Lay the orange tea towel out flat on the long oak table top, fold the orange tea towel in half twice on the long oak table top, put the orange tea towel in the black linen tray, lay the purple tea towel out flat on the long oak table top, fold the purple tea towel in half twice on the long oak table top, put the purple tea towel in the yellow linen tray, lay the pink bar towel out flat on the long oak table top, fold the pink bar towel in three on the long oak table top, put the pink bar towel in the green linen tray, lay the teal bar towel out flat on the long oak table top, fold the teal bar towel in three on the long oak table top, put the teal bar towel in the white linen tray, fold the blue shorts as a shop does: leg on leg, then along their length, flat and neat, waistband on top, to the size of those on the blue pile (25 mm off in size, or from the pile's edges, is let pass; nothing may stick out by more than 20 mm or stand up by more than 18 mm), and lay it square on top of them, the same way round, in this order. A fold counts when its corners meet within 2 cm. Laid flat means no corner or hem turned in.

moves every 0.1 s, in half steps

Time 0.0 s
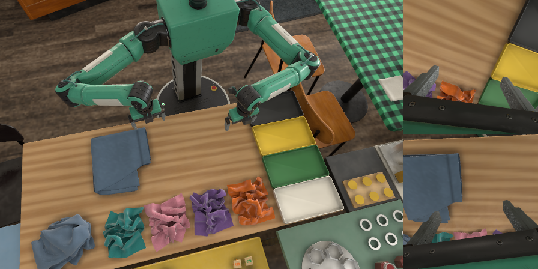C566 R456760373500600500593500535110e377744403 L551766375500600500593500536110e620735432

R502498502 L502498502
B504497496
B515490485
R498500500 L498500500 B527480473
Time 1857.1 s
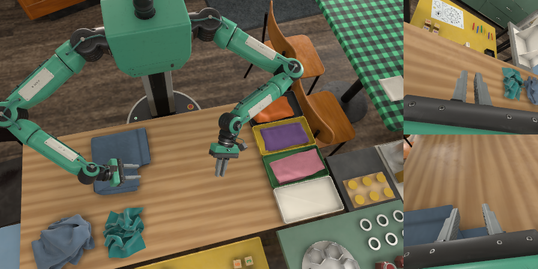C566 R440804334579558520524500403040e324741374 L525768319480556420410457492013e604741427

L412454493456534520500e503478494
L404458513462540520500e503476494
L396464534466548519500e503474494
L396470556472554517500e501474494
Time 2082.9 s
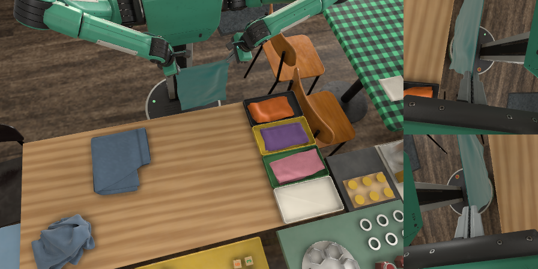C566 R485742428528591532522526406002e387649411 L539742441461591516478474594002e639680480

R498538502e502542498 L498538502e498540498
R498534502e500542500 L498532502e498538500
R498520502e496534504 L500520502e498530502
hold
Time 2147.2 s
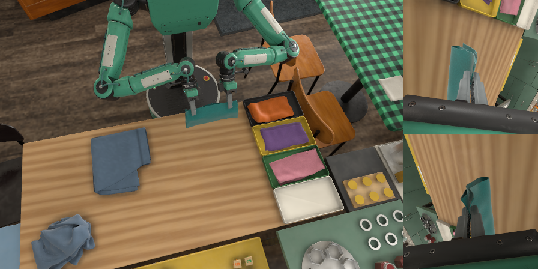C566 R502779394514578440482562576003e406763419 L544779404514579440518438423003e615764477

hold
hold
hold
B501500500
B506502502
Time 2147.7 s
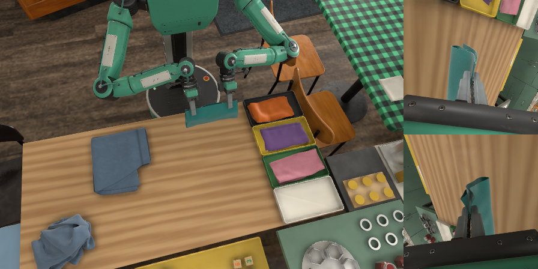C566 R502779394514579440482562576003e406763418 L544779404514579440518438424003e615764476

B514505506
B523508509
B531511512
B539514514
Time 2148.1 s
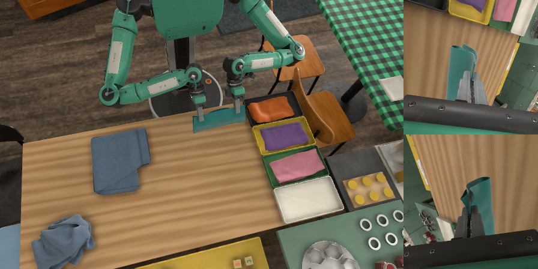C566 R512779385516579440479562576003e414763409 L554779396516579440521438424003e622764472

B545516517
B550518519
B553519520
B557520521
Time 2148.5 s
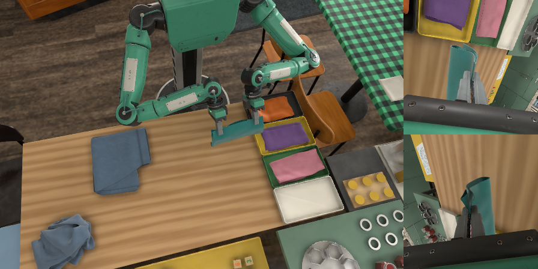C566 R534779368520579441475562575003e434763387 L575779381519579441525438425003e638764461

B557520522
B556520522
B554520521
B551518519
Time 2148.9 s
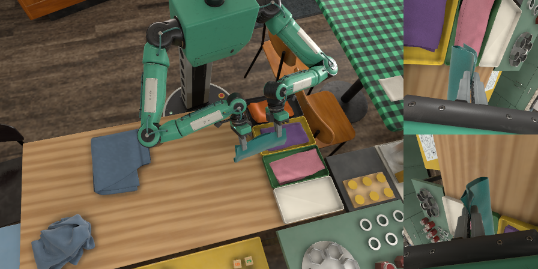C566 R559779350523579443470562573003e458763363 L599779366523579443530438427003e657764450

B546516517
B540514515
B533512513
B524508510
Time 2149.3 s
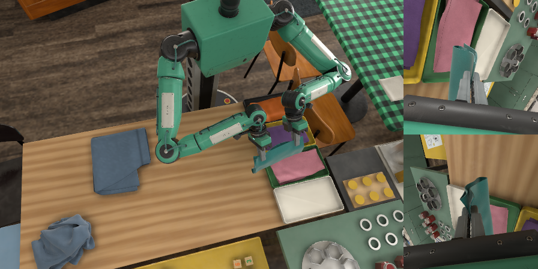C566 R577779339526579444467562572003e477763346 L616779357525579444533439428003e671764443

B515505506
B507503502
L496496504500498498500
hold
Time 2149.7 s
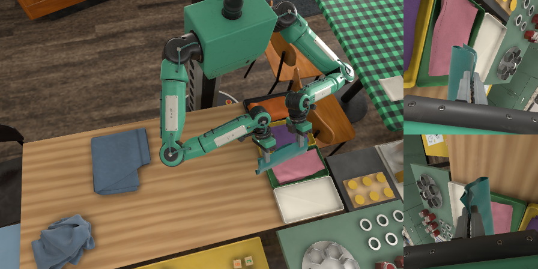C566 R580779338526579444467562571003e481763342 L619779356526579444533438429003e674764441

hold
hold
hold
hold
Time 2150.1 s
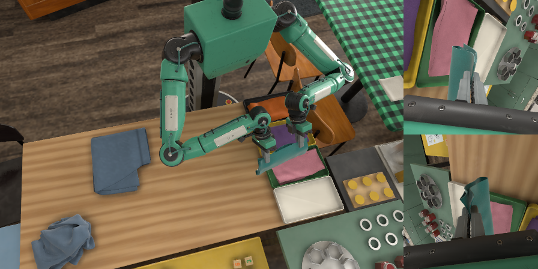C566 R580779338526579444467562571003e481763342 L619779356526579444533438429003e674764441

hold
R519498486500504500500 L522496482500502500500
R541500470500506500500 L546496462500506500500
R552500463500506500500 L559496454500508500500
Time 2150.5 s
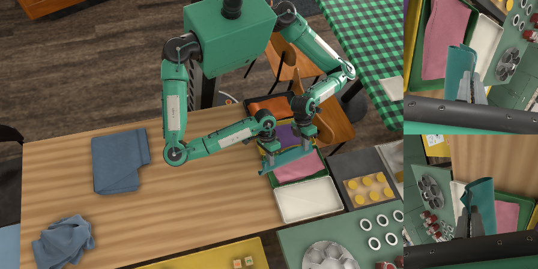C566 R585779334524579444469561573003e485762342 L625779350525579444531439428003e676762442

R552498465500508500500 L559498454500508500500
R550496467500508500500 L555498455500508500500
R548496467498508500500 L551498455498508500500
R546496466498506498500 L551496453498508500500
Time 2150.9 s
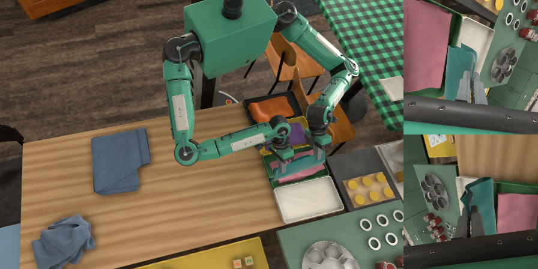C566 R596779326521579442473562574003e496761342 L637779340521579442527439426003e678760444

R546498464500506498500 L551494453500508500500
R540502458500506500500 L545498448500508500500
R533508453500506500500 L538506443500506500500
R531508449498506498500 L534508443498506500500
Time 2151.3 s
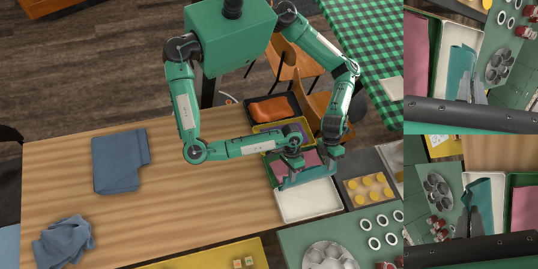C566 R605780316518579442477561576003e504759343 L647780328518579442523439424003e678758442

R529508447498506500500 L532508443498506500500
R531508447500506500500 L534508441498506500500
R531510447500506500500 L532510439500506500500
R529510449498506498500 L530510439500506500500
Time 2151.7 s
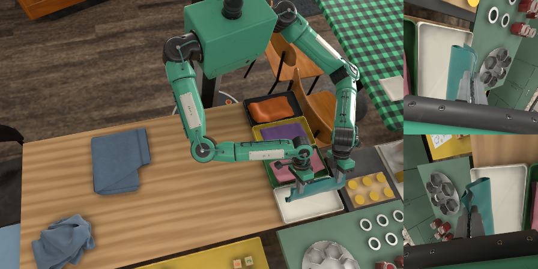C566 R613783304515579441480561577003e512757344 L654782315515579441520439423003e675757436

R525510452498504498500 L526508444
R515504471 L515504467498502498500
R503498490500502500500
R498496502
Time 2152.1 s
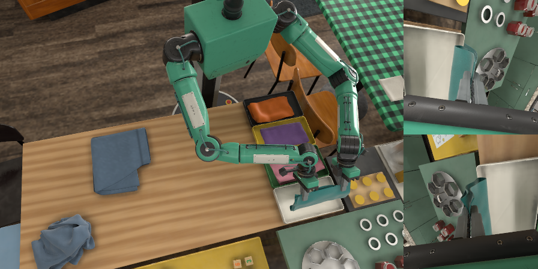C566 R616784299514579440482561577003e516755346 L658784309514579440519438424003e672756431

hold
hold
hold
L496498500
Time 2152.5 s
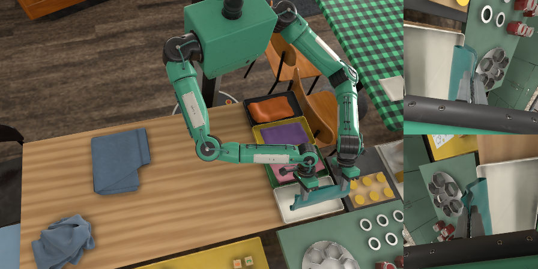C566 R616784299514579440482561577003e517755346 L658784309514579440519438424003e672756431

L496496500
hold
hold
hold
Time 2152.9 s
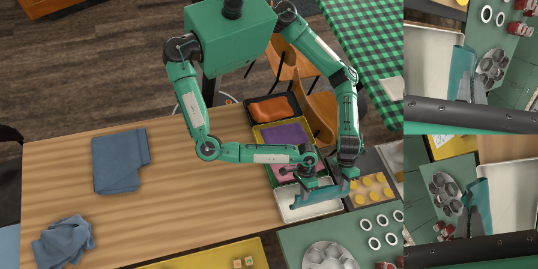C566 R616784299514579440482561577003e517755346 L657783309515579440519438424003e672756431

hold
hold
hold
hold
